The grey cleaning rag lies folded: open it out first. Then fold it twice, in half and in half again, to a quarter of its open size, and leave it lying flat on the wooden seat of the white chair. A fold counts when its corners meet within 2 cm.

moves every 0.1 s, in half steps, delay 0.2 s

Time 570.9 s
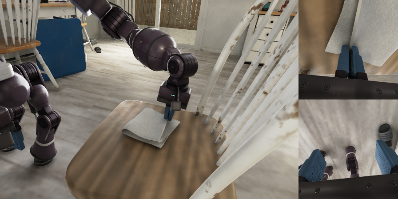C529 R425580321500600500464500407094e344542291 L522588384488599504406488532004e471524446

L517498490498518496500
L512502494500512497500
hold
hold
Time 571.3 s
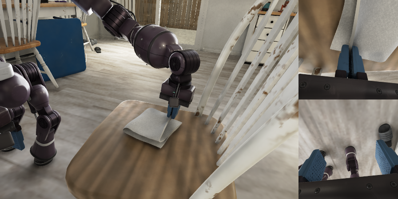C529 R425580321500600500464500407094e344542291 L525586382493600503411492544004e473522446

hold
L504490498497510498500
L508484496498518496500
L509498494500512500500
L510520490504504505500
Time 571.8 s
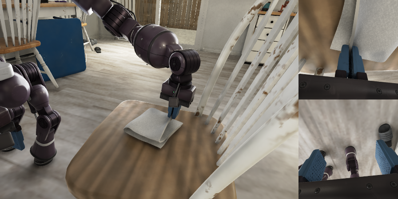C529 R425580321500600500464500407094e344542291 L525586382494600503412494547004e473522446

L510530493504502508500
L509526494504500505500
L504514498
L501506498
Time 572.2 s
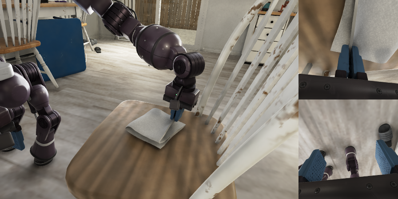C529 R425580321500600500464500407094e344542291 L528589381491599505415490552004e474519438

hold
hold
L500500500500500500510
hold
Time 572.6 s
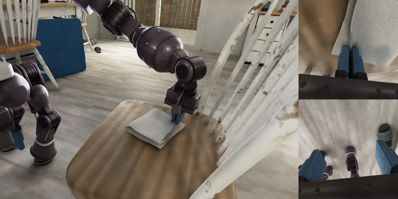C529 R425580321500600500464500407094e344542291 L528590381491599506415489552004e474519437

L500500500
hold
L500500500500500500510
L504490498
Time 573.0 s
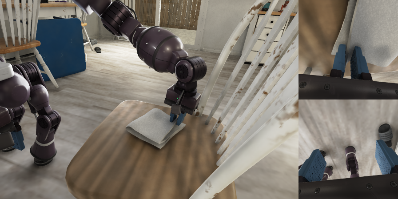C529 R425580321500600500464500407094e344542291 L528590381491599506415489552014e474519437

L509476494500500500508
L508462493
L501454498500500500511
L486454509
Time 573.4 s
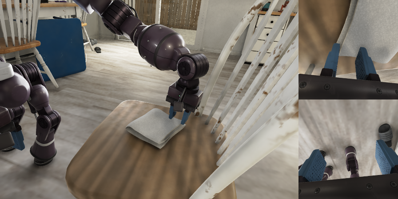C529 R425580321500600500464500407094e344542291 L530587380491599506415489552032e475518437

L466454519498500499509
L447462528497500498500
L439474535498500496510
L432480537498500496500
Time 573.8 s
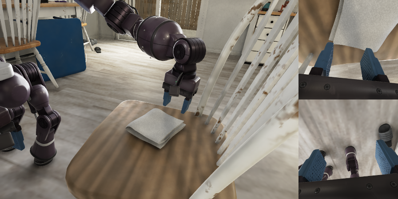C529 R425580321500600500464500407094e344542291 L525577382492600505415491552052e476519446

L430480537498500496510e481514576
L430480537
L430480537498500499510
L428482539497500498500
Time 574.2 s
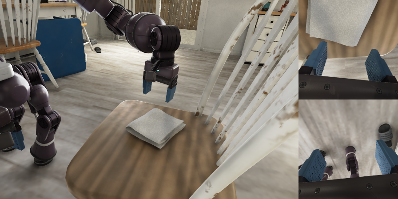C529 R425580321500600500464500407094e344542291 L508571391496600503415495552073e470524467

L428480539498500496511
L427478538498500496500
L427478538497500498500
L448486529498500499500
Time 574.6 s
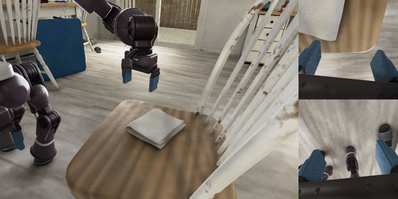C529 R425580321500600500464500407094e344542291 L494567398499600501415498552094e466525477

L478496513
hold
hold
hold
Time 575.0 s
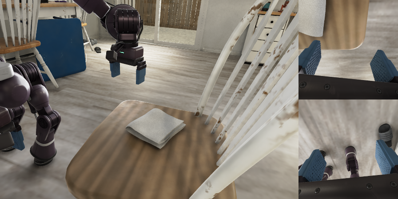C529 R425580321500600500464500407094e344542291 L485564403500600500415500552094e462526486

hold
hold
hold
hold
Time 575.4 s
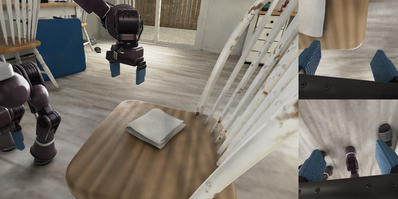C529 R425580321500600500464500407094e344542291 L485564403500600500415500552094e462526486

hold
hold
hold
hold
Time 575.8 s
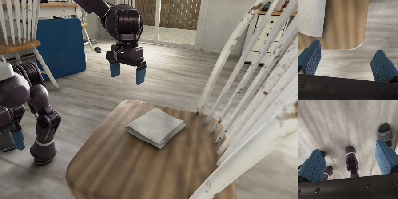C529 R425580321500600500464500407094e344542291 L485564403500600500415500552094e462526486

done
